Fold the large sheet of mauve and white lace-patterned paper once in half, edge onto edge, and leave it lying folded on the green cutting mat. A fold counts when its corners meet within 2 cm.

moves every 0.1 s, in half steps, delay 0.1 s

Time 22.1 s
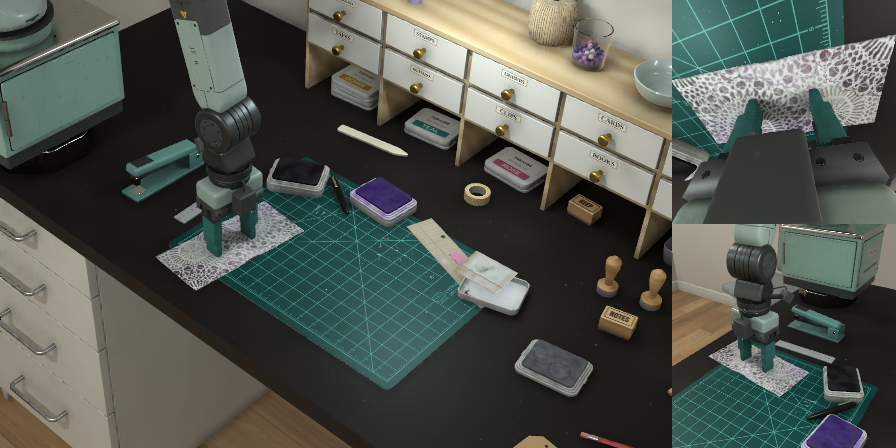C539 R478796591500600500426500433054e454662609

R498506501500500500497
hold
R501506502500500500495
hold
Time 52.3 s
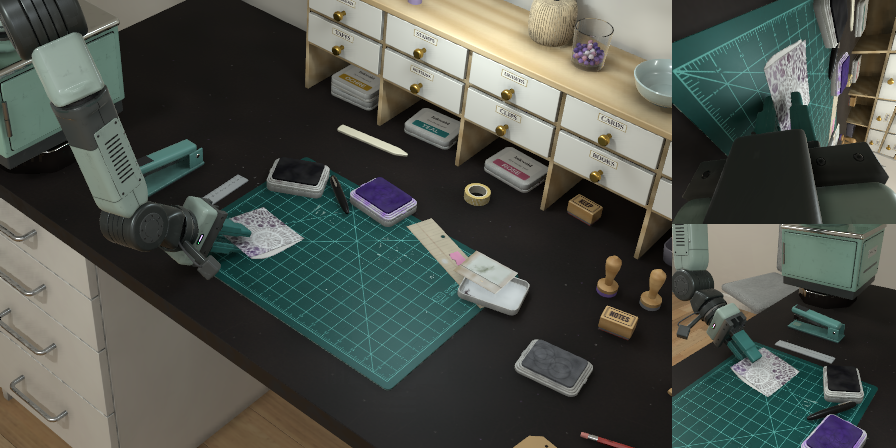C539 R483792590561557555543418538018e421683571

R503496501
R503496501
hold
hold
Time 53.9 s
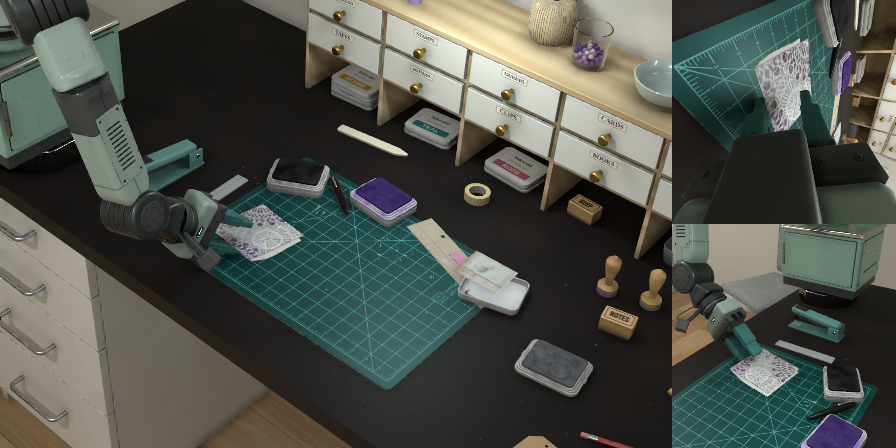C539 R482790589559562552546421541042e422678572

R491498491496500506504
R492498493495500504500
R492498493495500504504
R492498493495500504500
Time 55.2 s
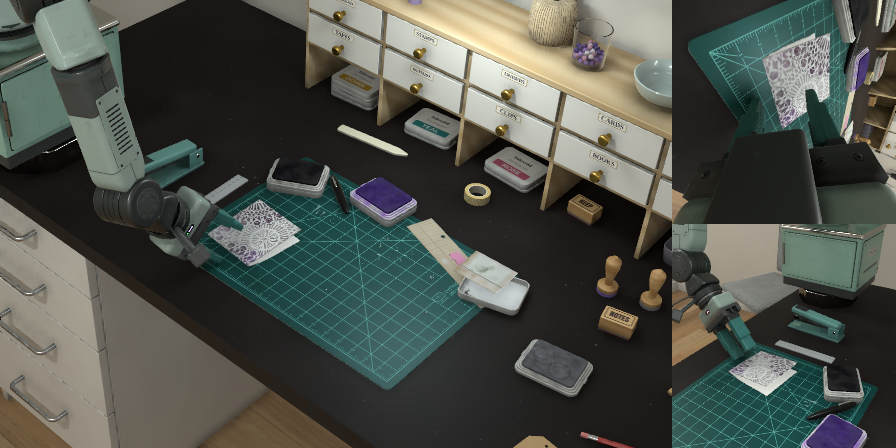C539 R477790585553570547552429547050e423672575

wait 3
R500500500498496501500
R498498501496492502500
R498494501494490501500
R497492499491486500503
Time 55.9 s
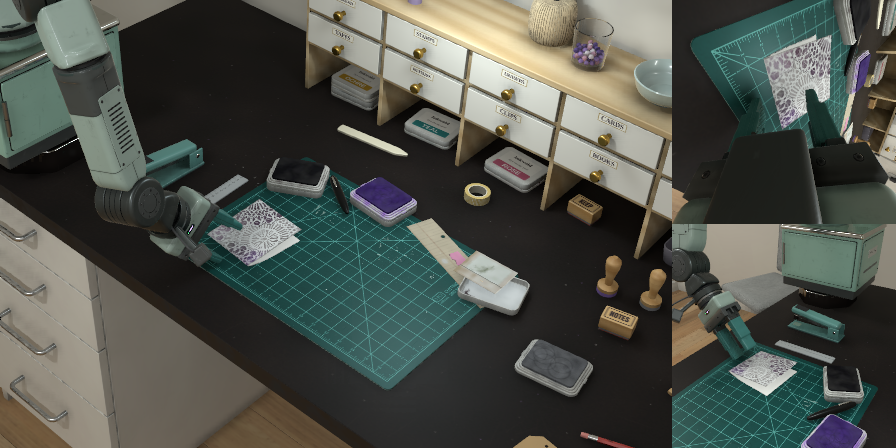C539 R477789585551571548552430549050e424672576

R497490499489482501500
R498490501487478502494
R500488500485474501500
R500488500483472501494
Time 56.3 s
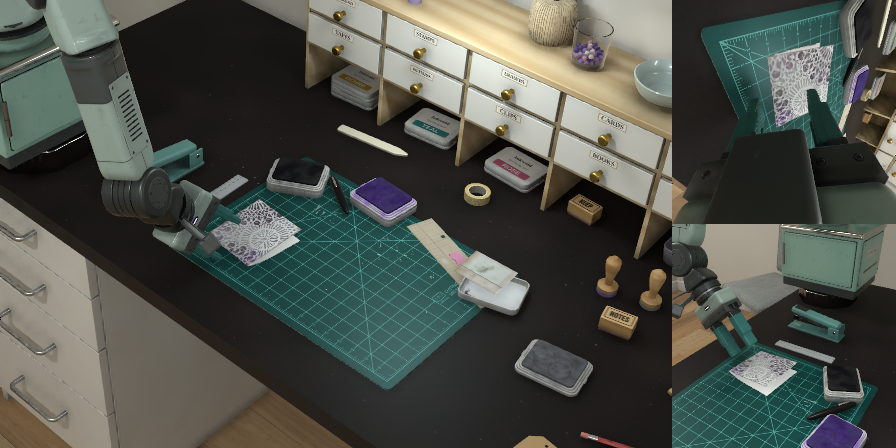C539 R477787585545575548545434561049e426668579

R499490503483470501500
R499490503483468501496
R501492502481470502500
R501494502481470502496
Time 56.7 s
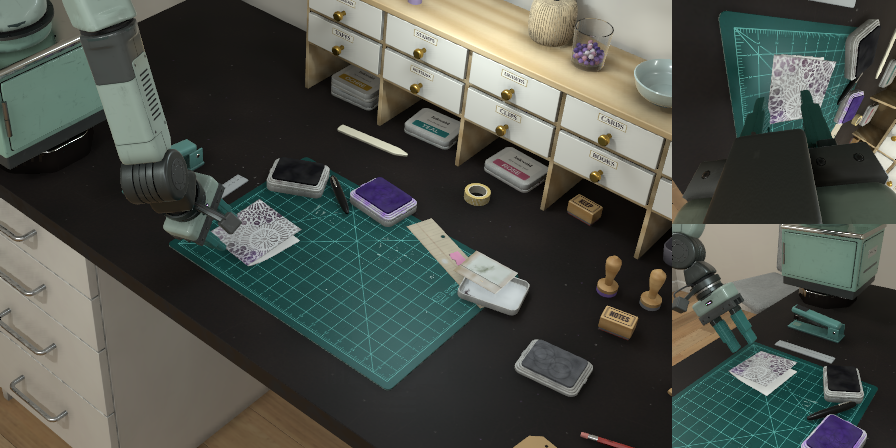C539 R476785585534582547529444577039e431664584

R501496502483470501500
R503498501483470501495
R503498501482470500500
R503498501482468500496
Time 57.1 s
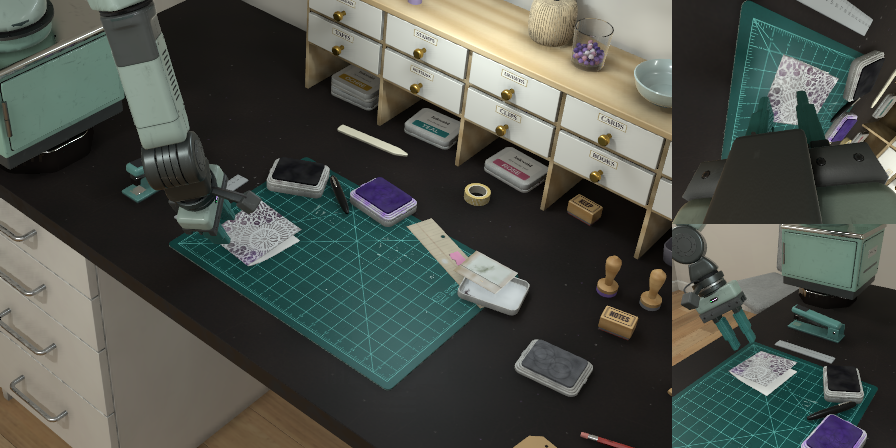C539 R477784586523588542511455589030e436661590

R503500501483468501500
R503502501481470502495
R502502499481472502500
R503502501483470501496
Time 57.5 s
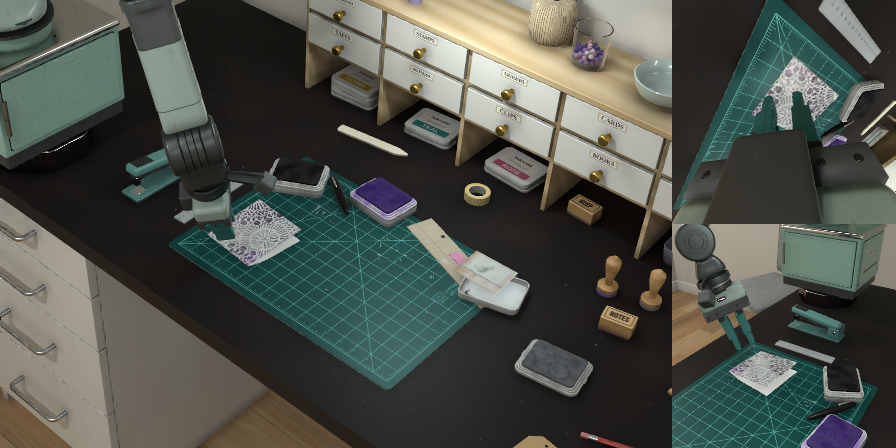C539 R477784586514593534490467594021e441659595

R503504501483470501500
R503506501483470501497
R503508501483470501500
R504508500482470500500
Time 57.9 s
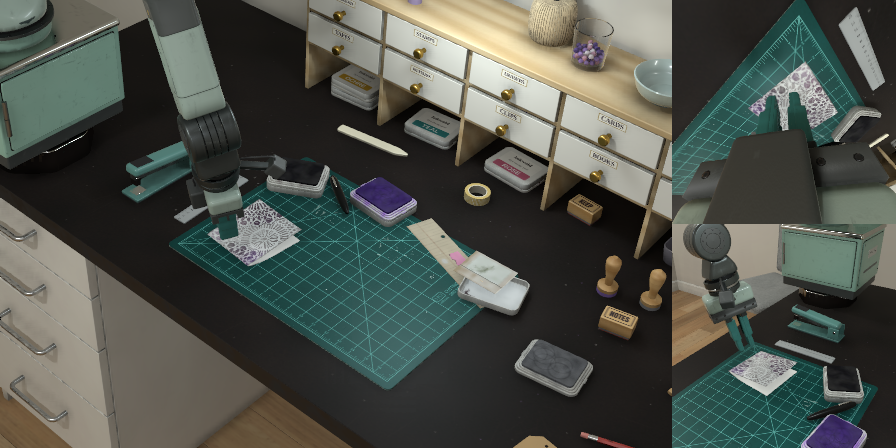C539 R478785586506597524468479593014e445657601

R504508500480470501500
R502508499483470501497
R502508499485472501500
R501508497485476501500
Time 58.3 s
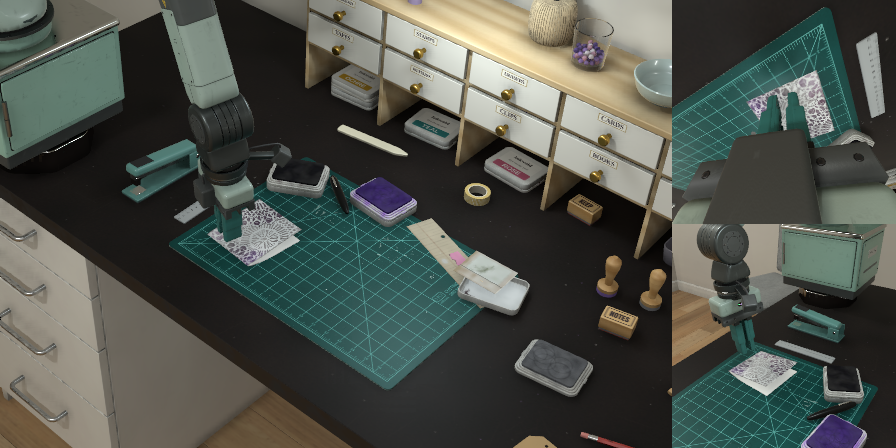C539 R479787586502599511448491585011e449657607

R502508499487480502500
R502506499492484502500
R500506500494490501500
R500506500494492501500
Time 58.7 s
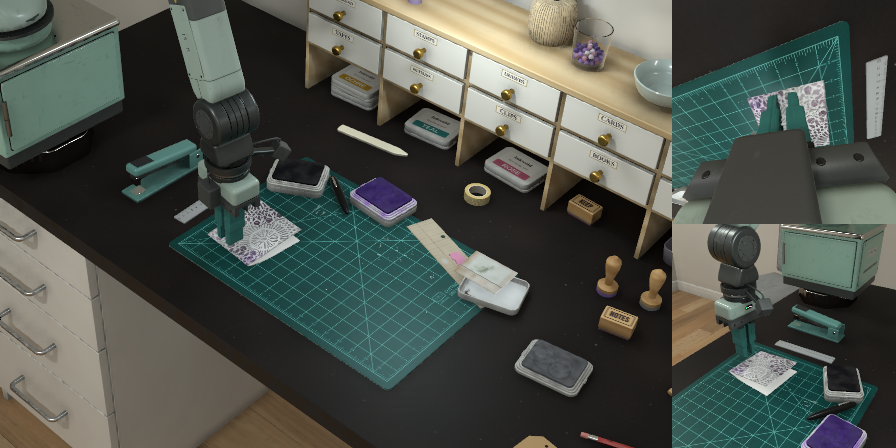C539 R479788586500600503435498576011e452657610

hold
hold
hold
hold
R501504502
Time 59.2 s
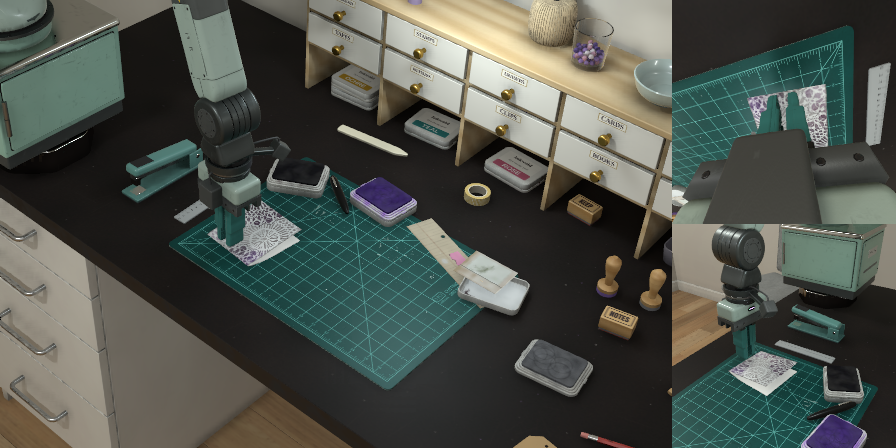C539 R479789586500600500433500574011e453658612

R499508503
R499510503
R499512503
R500512500
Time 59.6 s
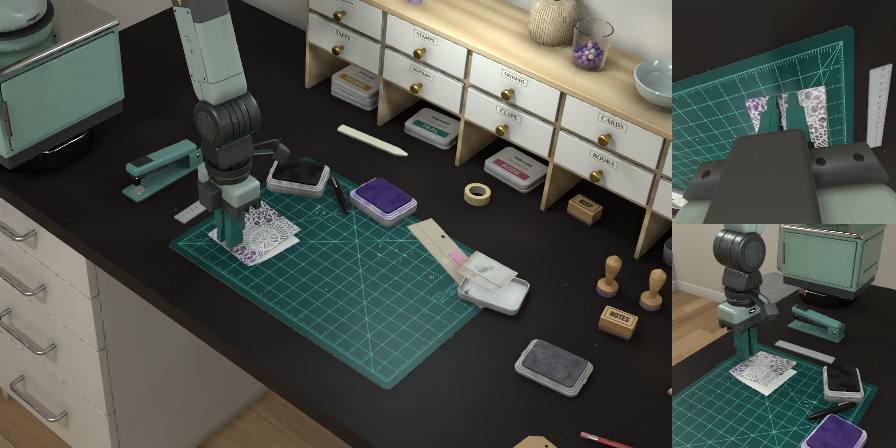C539 R479791586500600500433500574011e454659612

R500512500
R500512500
R499512498
R499510498
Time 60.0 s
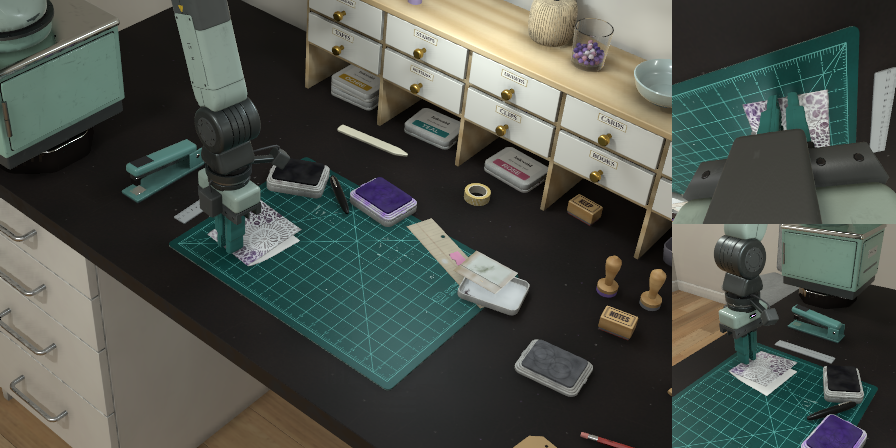C539 R479793586500600500433500574011e454661611

R500508500
R502506499
R500506500
R500508500
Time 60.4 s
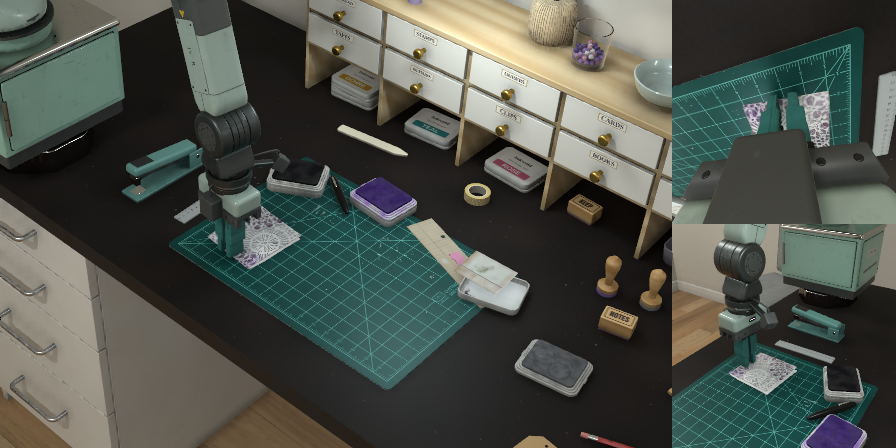C539 R479795586500600500433500574011e455662610

R501508502
hold
R501504502
hold
R500500500
hold
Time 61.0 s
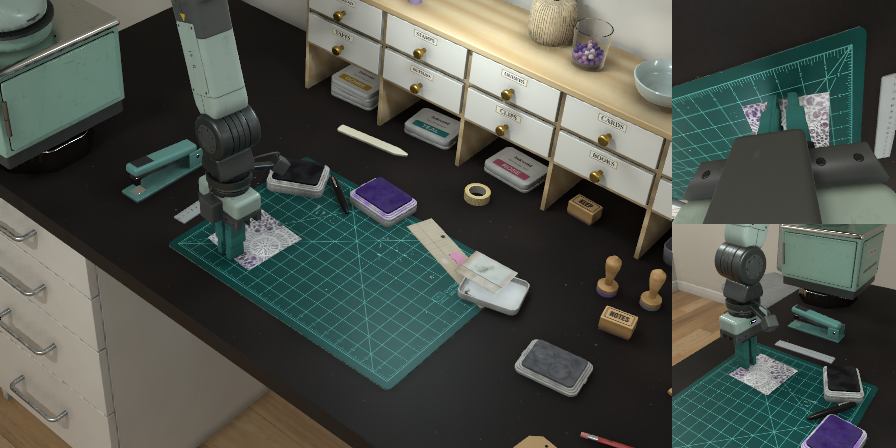C539 R479796586500600500433500574011e455663610

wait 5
R500504500
R501508502
R501510502
hold
hold
R500508500
hold
hold
hold
R501510502500500500504
R501506502
R500502500500500500508
R500504500
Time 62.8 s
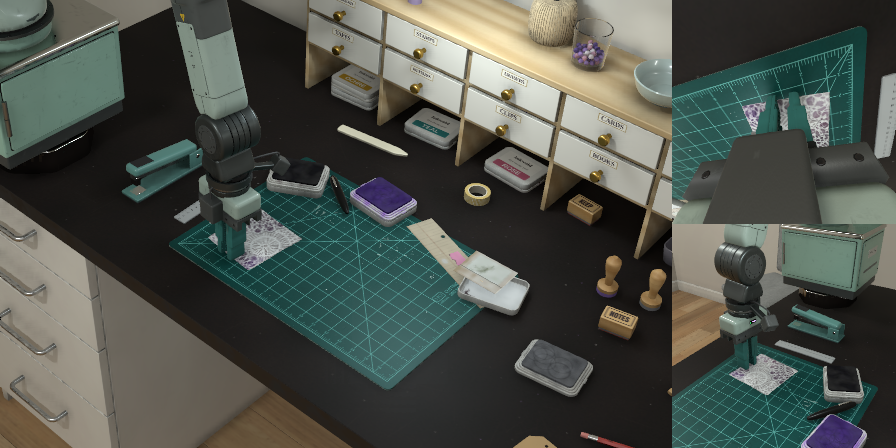C539 R479796586500600500433500574014e455663610

R500506500500500500505
R500508500
R498508501500500500505
hold
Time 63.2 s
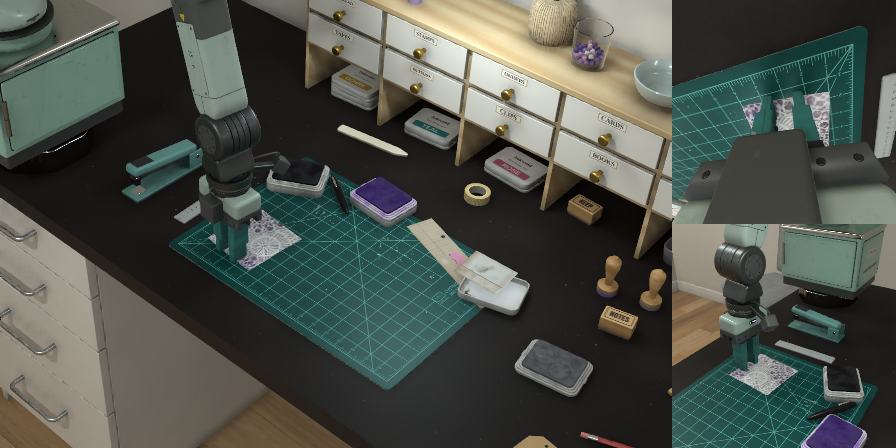C539 R479796586500600500433500574023e455663610

R498510501500500500505
hold
R497510504501500502505
hold
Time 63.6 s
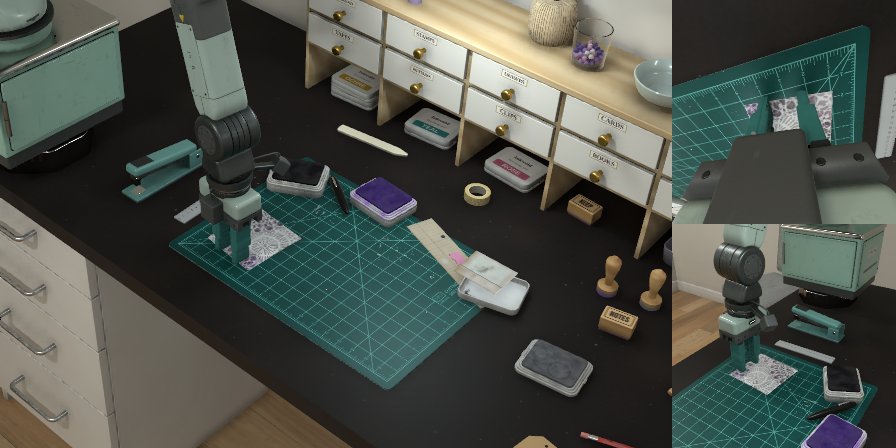C539 R479796586501600500433500574031e455663609

R495508504498500501506
R495510504
R495510504501500502505
hold
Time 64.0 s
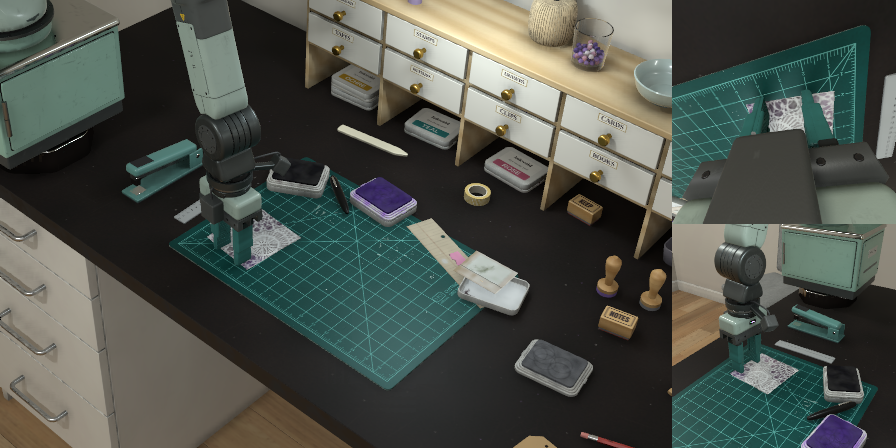C539 R479796586501600499433501574041e455663610

R495510504500500500505
hold
R495510504501500502506
hold
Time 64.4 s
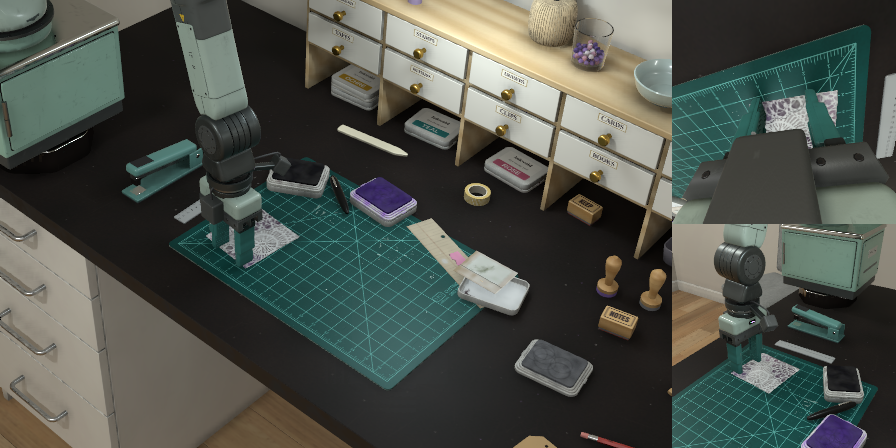C539 R480796586501600500433501574049e455663609

R495510504500500500505
hold
R495510504499500503505
hold
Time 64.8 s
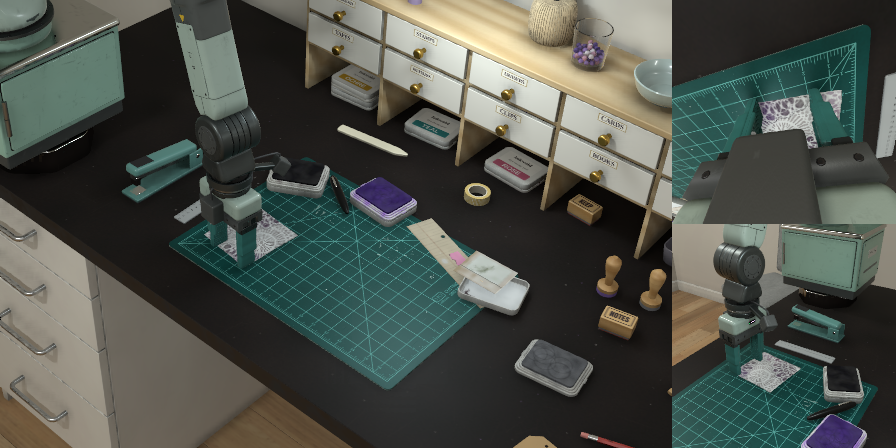C539 R479796586501600500433500574058e455663609

R495510504500498500506
hold
R495510503500500500505
hold
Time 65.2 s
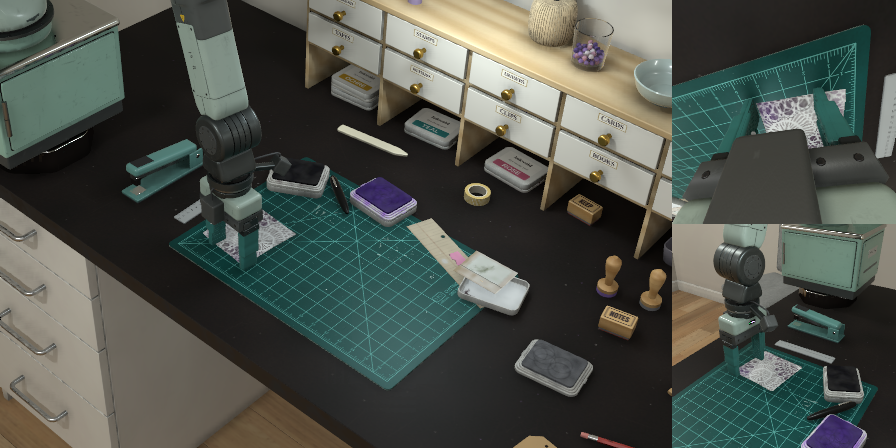C539 R480796586500600500433500574067e455663609

R495510504498500501505
hold
hold
hold
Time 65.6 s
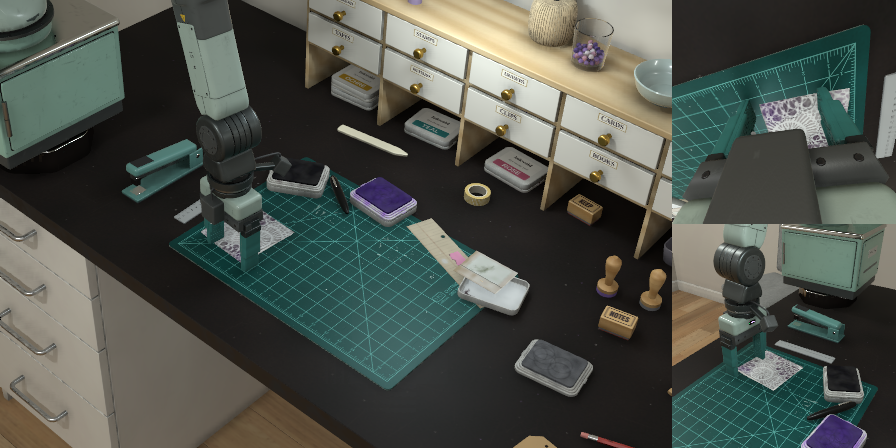C539 R479796586500600500433500574075e455664610

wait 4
R495506504
R495502504
R498496501
R498488501
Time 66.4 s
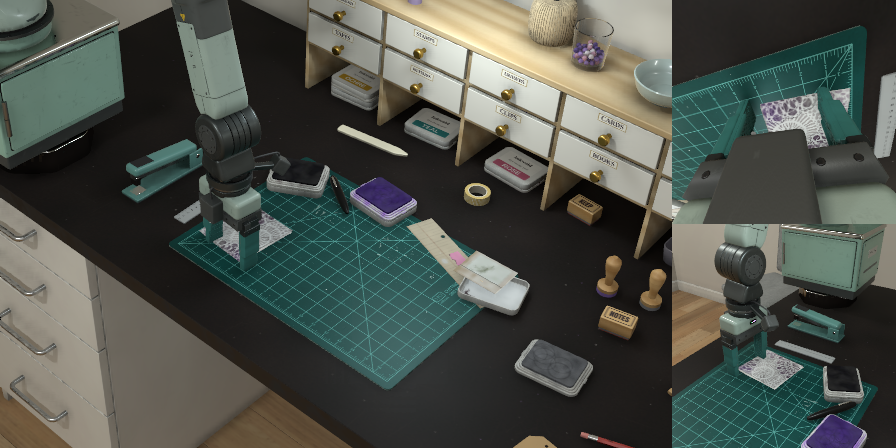C539 R479796586500600500433500574076e455663610

R499482503
R497480504500500500494
R496480506
R495480509500500500487
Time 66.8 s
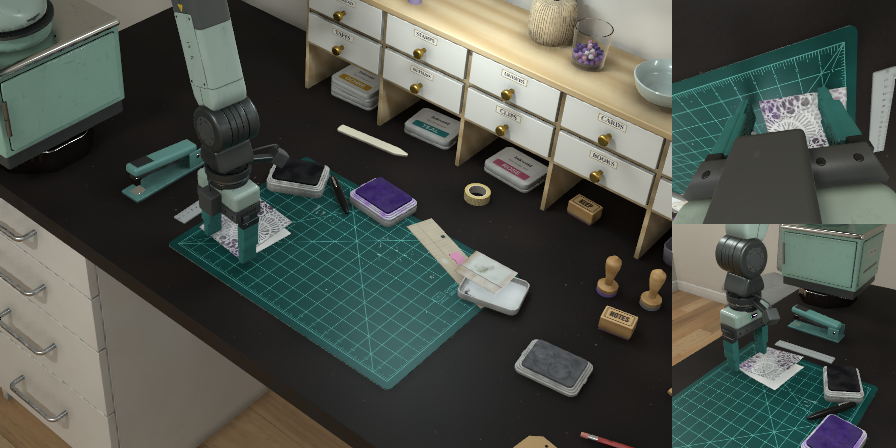C539 R478793587500600500433500574076e454660611

R494484510500502500500
R492488511500502500494
R492492511
R493494512500502500493
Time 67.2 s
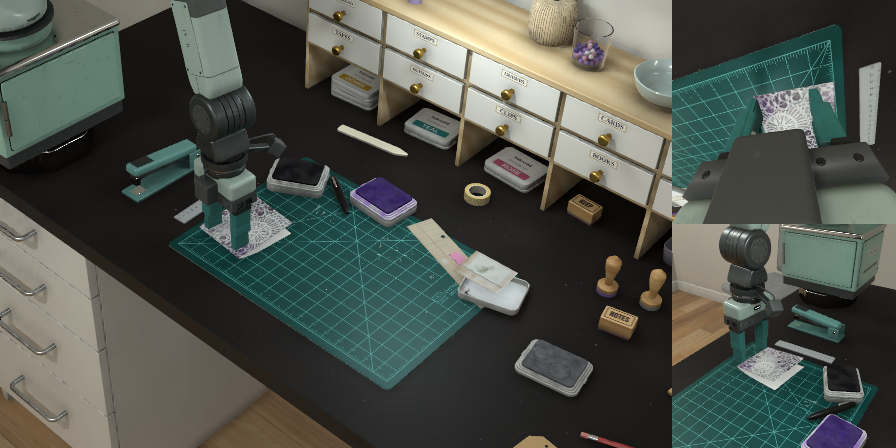C539 R477789589500600500433500575057e453657613

R495496509
R498498505
hold
hold
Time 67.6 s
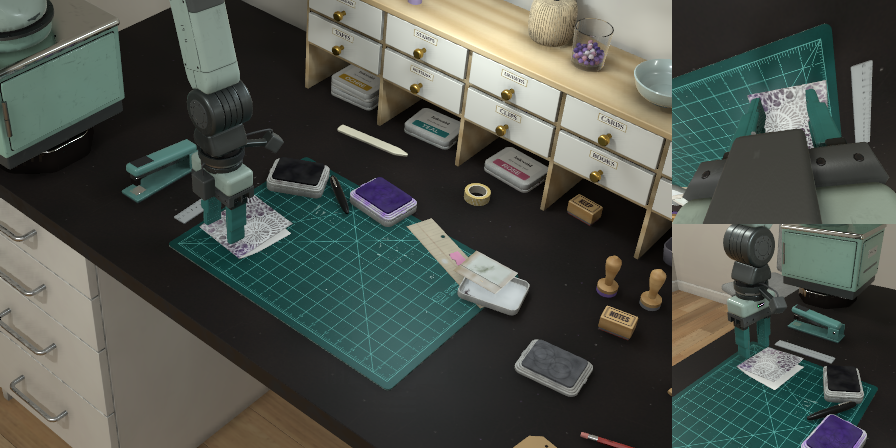C539 R476789591500600500434500575050e453655614

hold
R497500504500500500492
R495500507500498500483
R492502511
R488502512500500500485
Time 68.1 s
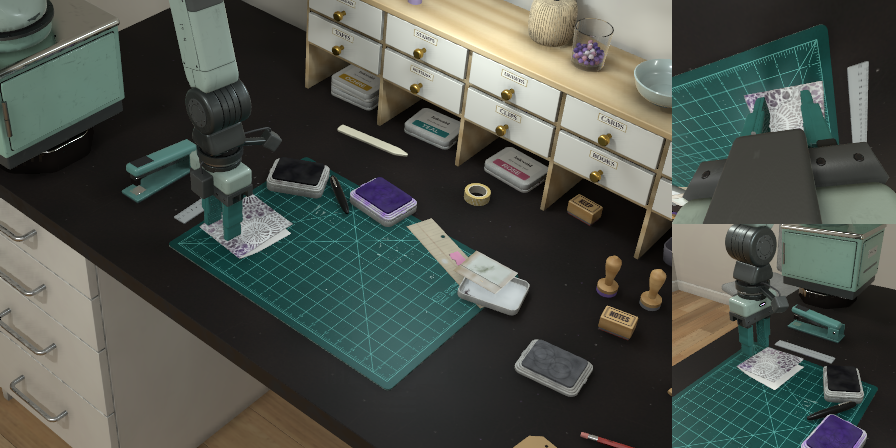C539 R475789592500600500433500575034e453655614

R485502516
R484502517500500500491
R485504516
R486508513500500500493
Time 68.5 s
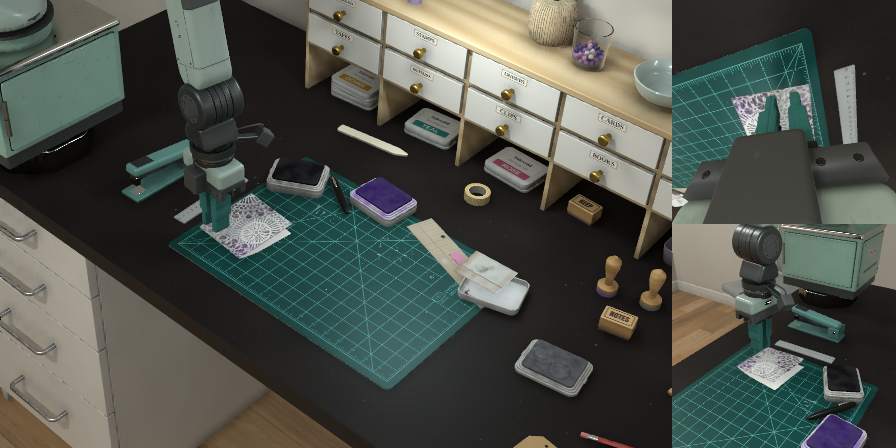C539 R472789595500600500433500575015e452654614

R492510511
R493510508
R496508506
R497506504
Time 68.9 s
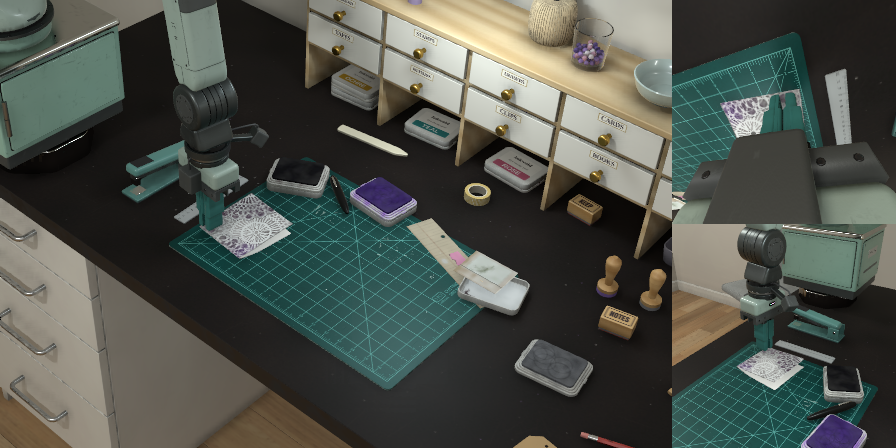C539 R470791597500600499434501575006e452655614

R498506501
R498506501
hold
hold
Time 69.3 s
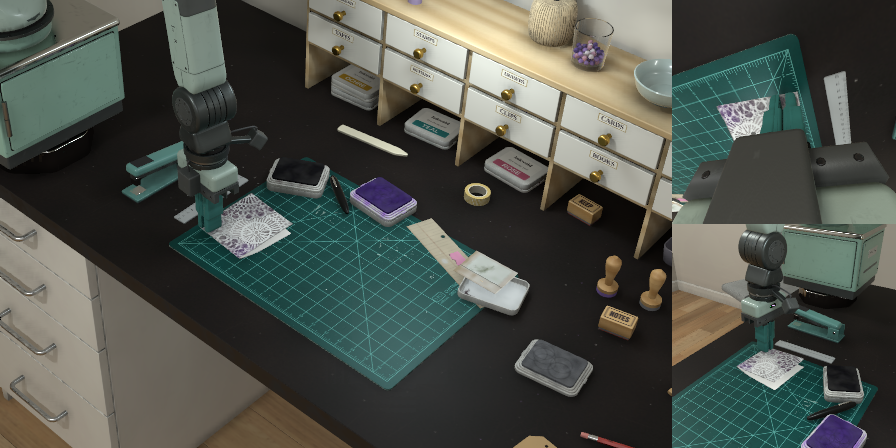C539 R470793597500600500433500575006e453656613

hold
R499502498
R499506498
R500510500
R502510499
R502510499
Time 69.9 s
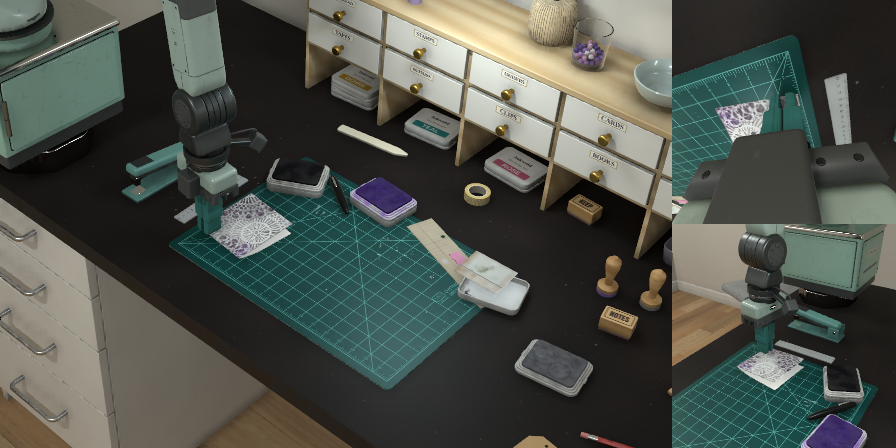C539 R470794597500600500433500575006e453657613

R500508500
R500506500
R500506500
R500506500
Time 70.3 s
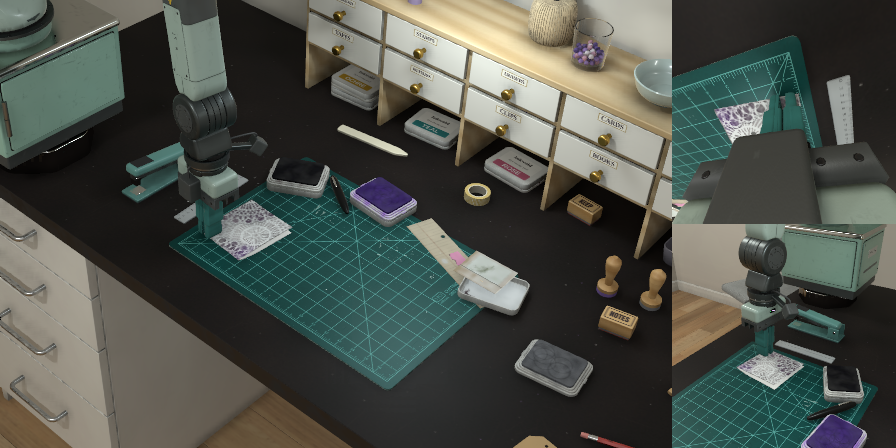C539 R470796597500600500433500575006e454658612

R500504500
R500504500
R500506500
R500500500
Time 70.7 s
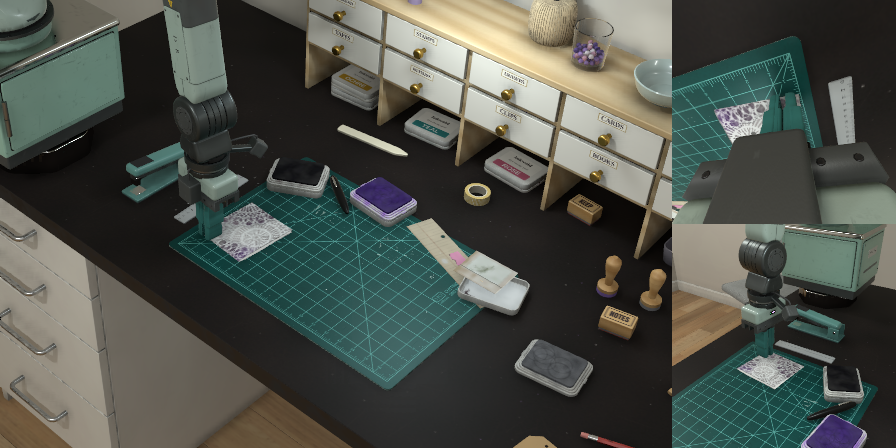C539 R470796597500600500433500575006e454659612

hold
hold
hold
hold
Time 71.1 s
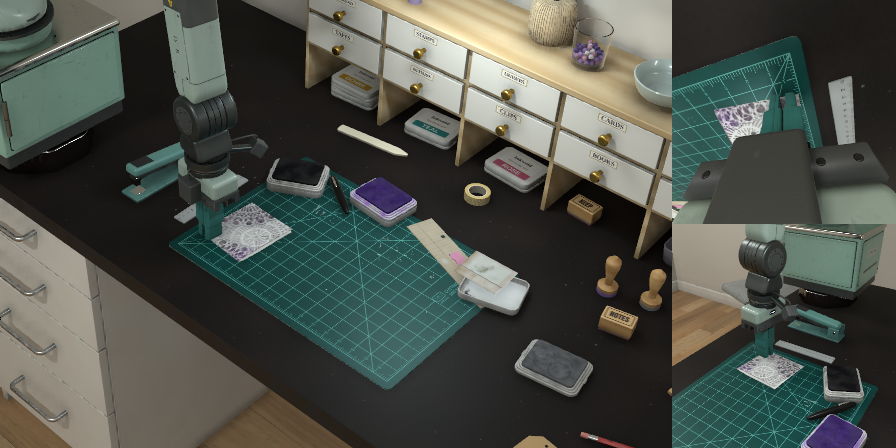C539 R470796597500600500433500575006e454659612

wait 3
R500504500
R500510500
R500514500
R500516500
hold
hold
R498514501
hold
R498516501
hold
hold
R498516501501500502504
R500516500
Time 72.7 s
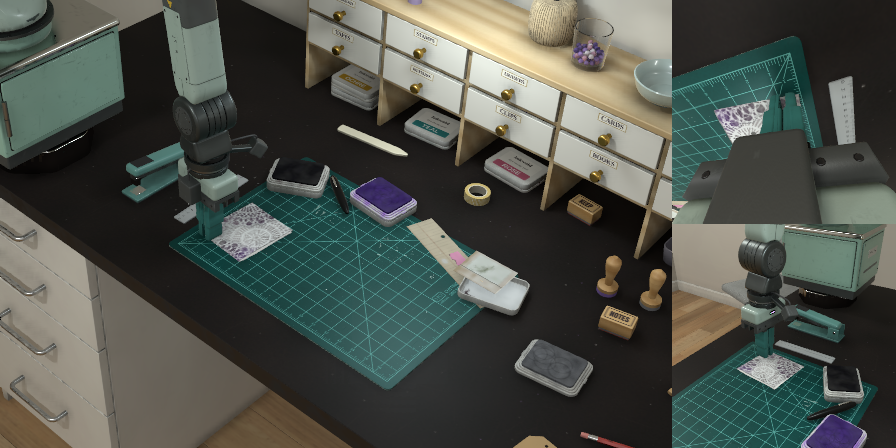C539 R470796597500600500433500575006e454659612

R502516499500500500507
R503516496
R505516493497500499506
R505514493
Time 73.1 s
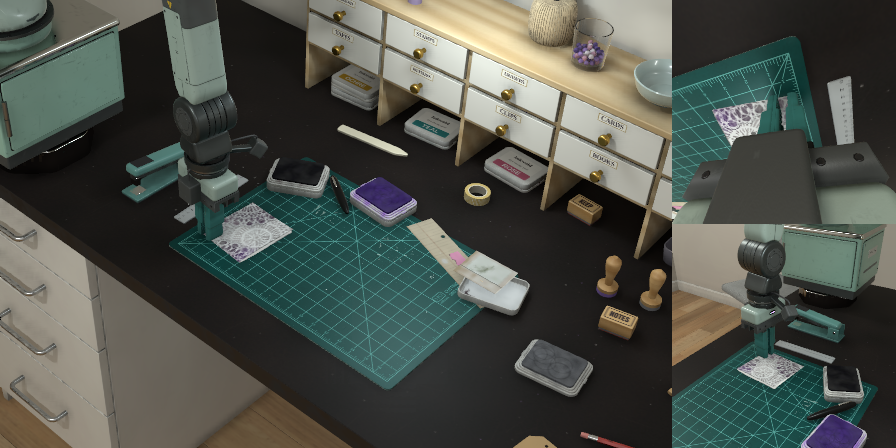C539 R470796597500600501433499575013e454659611

R505514493498502501507
R505514493
R504516494500500500505
R505516493
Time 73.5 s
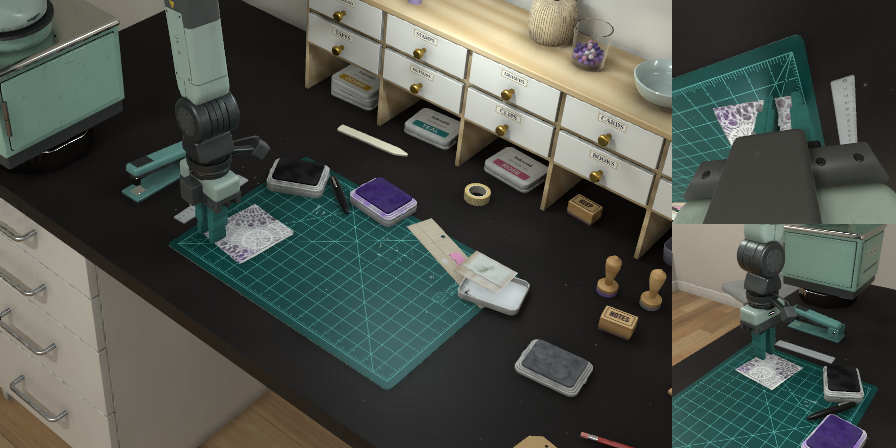C539 R471796597500600500434499575021e454659612

R505514493497500499506
R505514493
R505514493500500500506
R505516493
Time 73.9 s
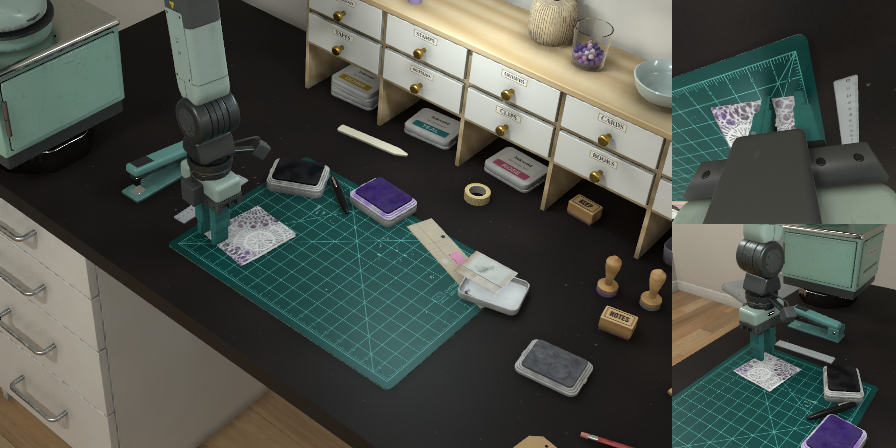C539 R471796596500600500433500575029e454659612

R504516494498502501505
R505516493
R505514491500500500505
hold
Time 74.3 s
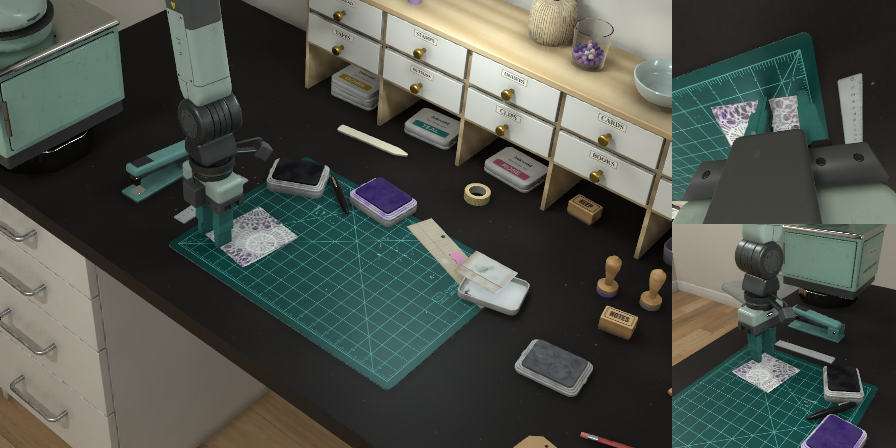C539 R472796595500600500434500575036e454660612

R504516494501500502505
R504516494
R504516494498500501506
R504514494
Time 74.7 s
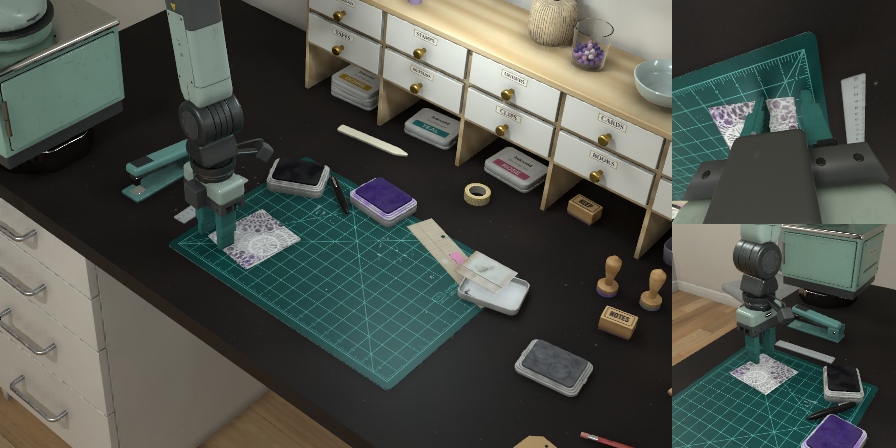C539 R472796595500600500433500575044e454660611

R504514494501502502504
R504516494
R504516494501500502506
R503516492
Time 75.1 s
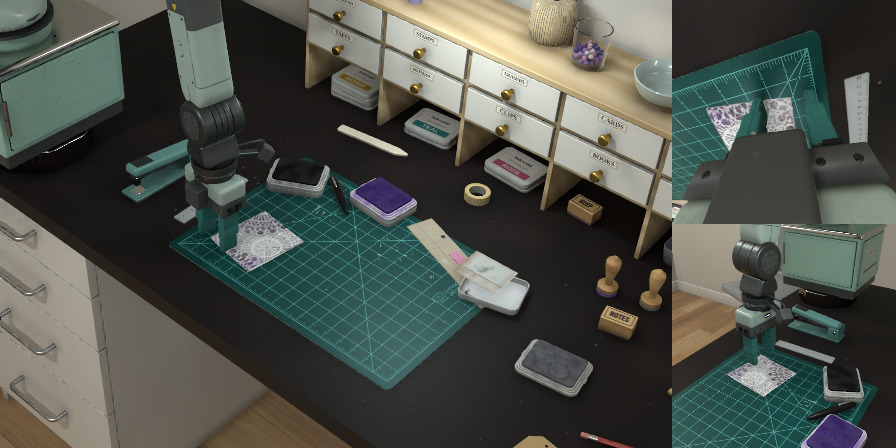C539 R473796594501600500434501575051e454660611

R503516492501500502504
R504514494
R504516494501502502506
R504516494
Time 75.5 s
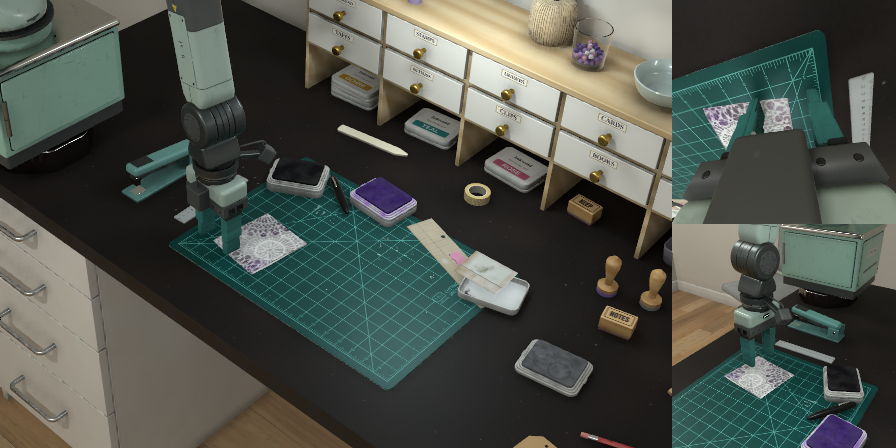C539 R474796593501600500433501575057e454660611

R504516494501500502505
R504514494
R504514494501500502505
R502516495
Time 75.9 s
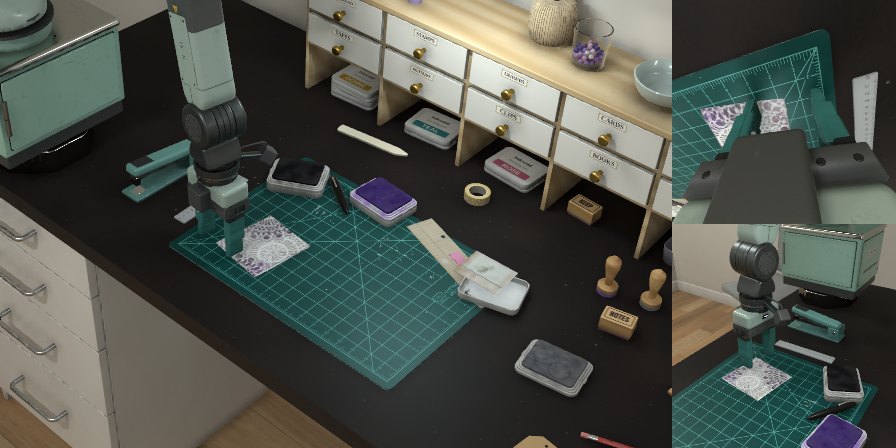C539 R474796592501600499433501575065e454661611

R502516495502500504505
R504516494
R501516497501500502504
R502516495
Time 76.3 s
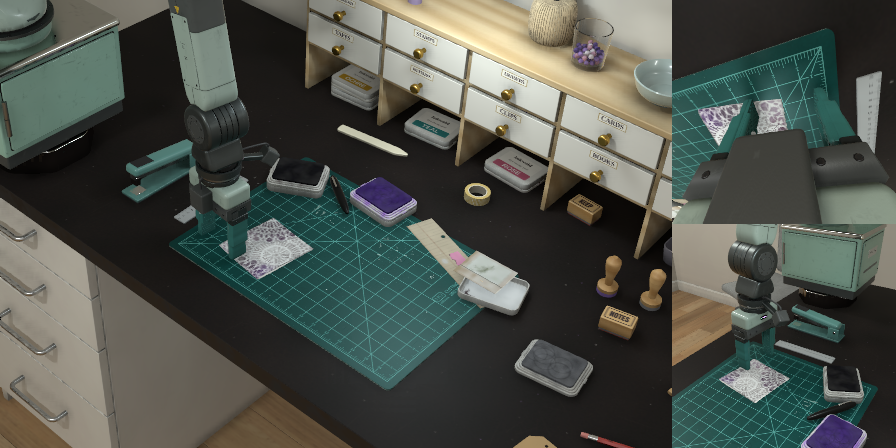C539 R475796592501600499433501574071e455661611

R504516494502502504505
hold
R501516497501500502500
hold
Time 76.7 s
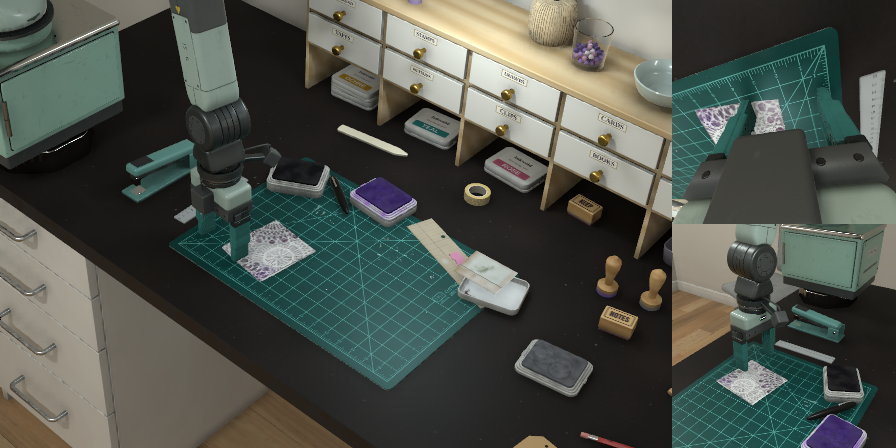C539 R475797591501600499434501575075e455661612

R501514497
hold
R501516497
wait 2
R501508497
R501502497
R501494497
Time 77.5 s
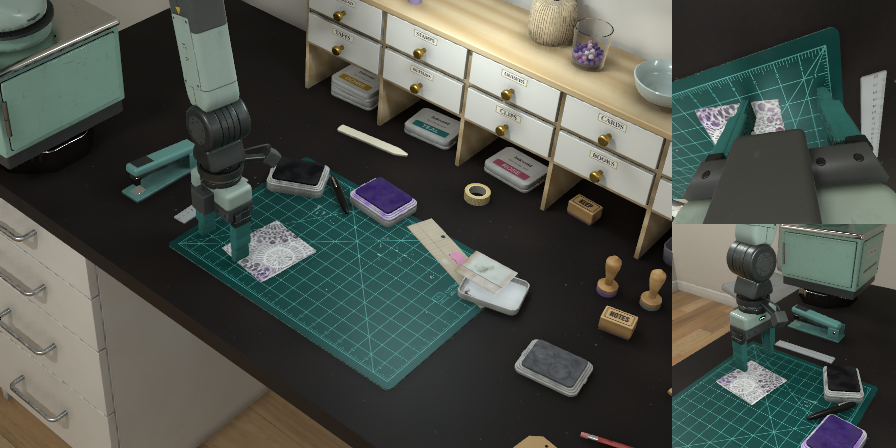C539 R476796591501600499434501575076e455661611

R500486500
R501480502
R501478502
R503476501500496500500
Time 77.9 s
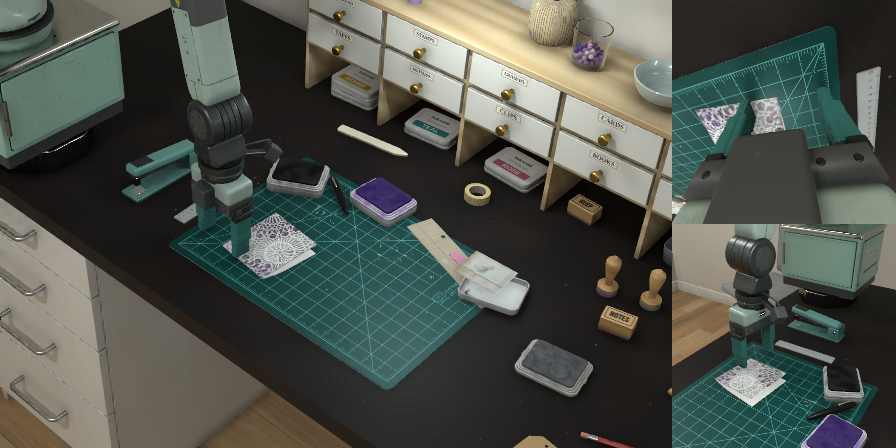C539 R476793591500600499434500575076e454659613

R504474503500490500505
R502476504501484502500
R504478503500478500503
R504478503500472500500
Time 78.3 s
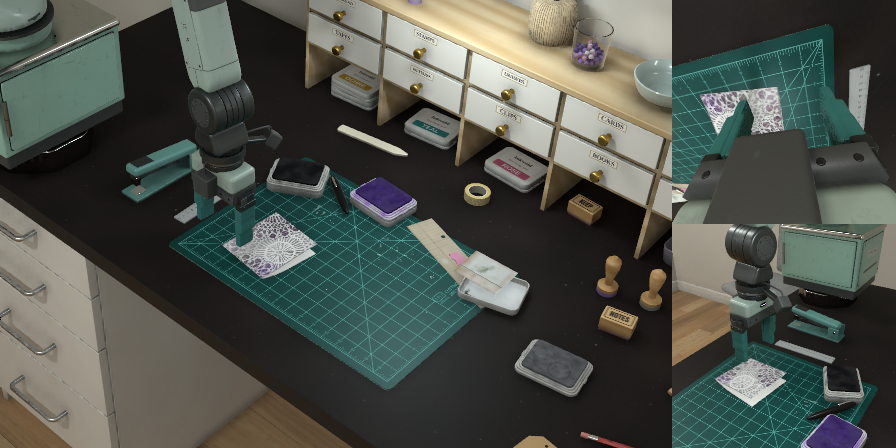C539 R476788591500600500427500569081e453655615

R502478504500468500500
R504478503500466500500
R504480505500466500503
R507478505500464500500
